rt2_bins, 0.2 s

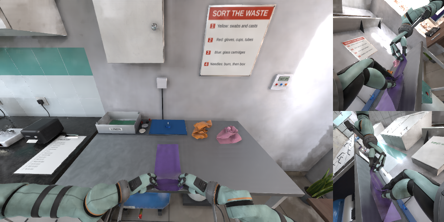R 352 -49 116, 33 47 -82, 48 66 57, 0, tips 10 33 106, 18 42 105, 5 43 107. L 350 57 115, 34 -47 -82, -48 66 -58, 0, tips 12 -32 105, 16 -43 106, 3 -41 105. Base. Head 1 27. Camera 108 2 598, 87 2 -50, 2 -100 0

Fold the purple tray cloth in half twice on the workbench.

0 126 128 142 118 135 124 255 128 128 128 128 128 128 128 128 128 125 128 142 138 135 131 255 128 128 128 128 128 128 128 128 128 128 128 128 128 128
